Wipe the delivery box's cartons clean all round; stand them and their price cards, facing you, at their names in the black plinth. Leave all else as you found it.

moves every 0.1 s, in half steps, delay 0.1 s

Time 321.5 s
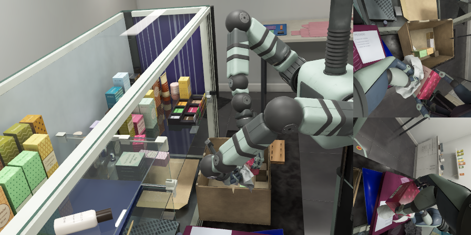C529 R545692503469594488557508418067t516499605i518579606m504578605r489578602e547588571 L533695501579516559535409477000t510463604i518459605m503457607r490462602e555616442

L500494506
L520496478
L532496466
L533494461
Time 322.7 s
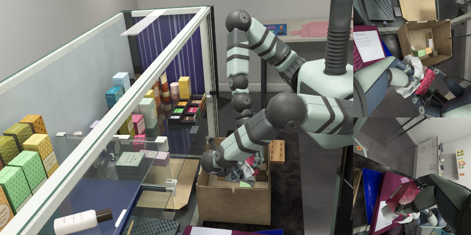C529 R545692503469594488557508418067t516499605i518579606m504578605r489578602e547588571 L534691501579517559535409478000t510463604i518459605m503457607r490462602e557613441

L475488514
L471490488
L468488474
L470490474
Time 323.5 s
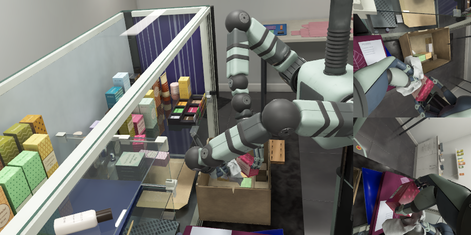C529 R544692503469594487557508418067t516499605i517579606m503578605r489577602e547588572 L524688499579516559535409477000t510463604i518459605m503457607r490462602e555617441

hold
L502498500
hold
hold
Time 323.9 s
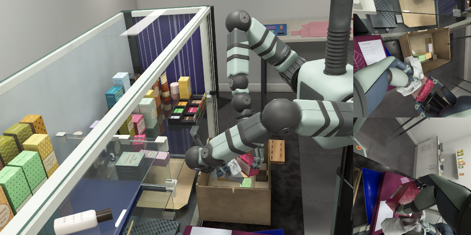C529 R545692503469594487557508418067t516499605i517579606m503578605r489577602e547588572 L524687499579516559536409477000t510463604i518459605m503457607r490462602e555617441

hold
hold
hold
hold
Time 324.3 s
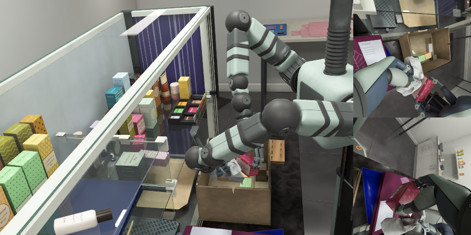C529 R545692503469594487557508418067t516499605i517579606m503578605r489577602e547588572 L524687499579516559536409477000t510463604i518459605m503457607r490462602e555617441

hold
hold
hold
hold
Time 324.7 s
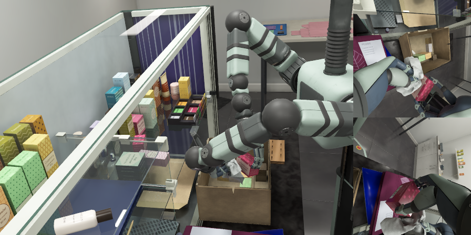C529 R545692503469594487557508418067t516499605i517579606m503578605r489577602e547588572 L524687499579516559536409477000t510463604i518459605m503457607r490462602e555617441

hold
hold
hold
hold
R501496512 L505502490
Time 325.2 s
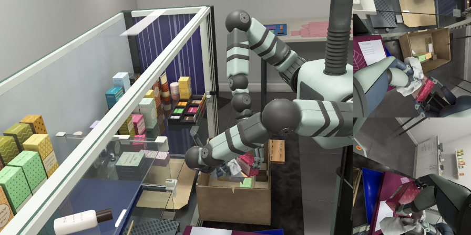C529 R545692503469594487557508418067t516499605i517579606m503578605r489577602e547588572 L524687499579516559536409477000t510463604i518459605m503457607r490462602e555617441

R496494526502502498500 L508506473
R491494545506512496500 L513510455500498500500
R486498559509522491500 L515514437498494496500
R481506572517538485500 L516514423491484491500
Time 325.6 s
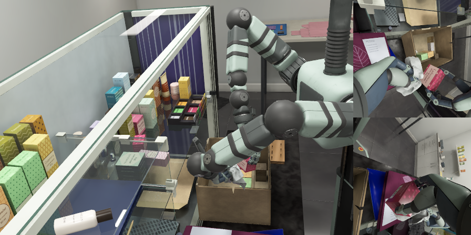C529 R542692513472596494550509414067t516499605i517579606m503578605r489577602e550587579 L526690489578516560535409479000t510463604i518459605m503457607r490462602e557617436

R478514578522552478500 L512510417487470485500
R474520578528564474500 L510504417480454475500
R472524578530574474500 L508498419475440466500
R474522578530578476500 L510494421473432462500
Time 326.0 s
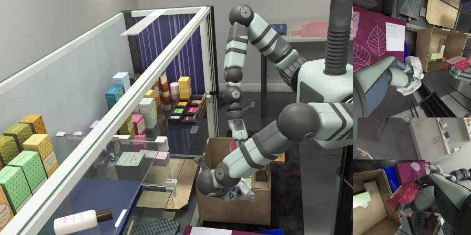C529 R537696531495597522507522403067t516499605i517579606m503578605r489577602e552586583 L527691472556514582520402503000t510463604i518459605m503457607r490462602e565613425

R476518578528578478500 L517494427473430460500
R478514580529580482500 L525496430473430456500
R480510580527582484500 L533498431475430454500
R480506580527584488500 L539500435479432453500
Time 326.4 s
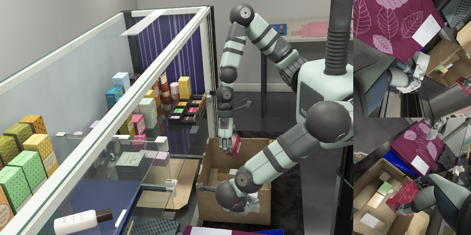C529 R533699549528589535456544422067t516499605i517579606m503578605r489577602e552586583 L530691456512521597479405523000t509463603i518459605m503457607r490462602e578607414

R482502580525582492500 L544502443483438455500
R482500580526582496500e501502508 L539502455485448463500
R484496579524584498500e501502508 L532502470488462473500
R484492579524584502500e502498504 L521500482493476482500
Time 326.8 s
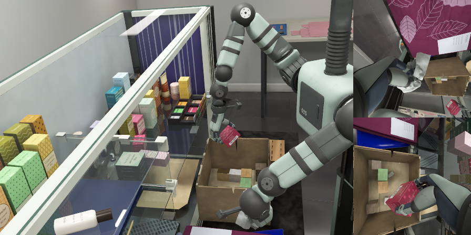C529 R529699566552581525423558473067t516499605i517579606m503578605r489577602e553585585 L537692445481533592445419518000t509463603i518459605m503457608r490462602e589605408

R486490579524582504500e502498500 L510500493497488490500
R490488581525582508500e504498502 L504500500
R490484581525582512500
R492480581525582514500
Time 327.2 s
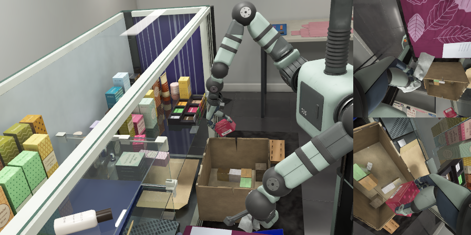C529 R526697584557582504422552535067t516499605i517579606m503578605r489577602e555584586 L538692444477535591440421516000t509463603i518459605m503457608r490462602e590605407

R496476581527582516500
R498472580528580520500
R500468582528578522500
R504466582528576526500
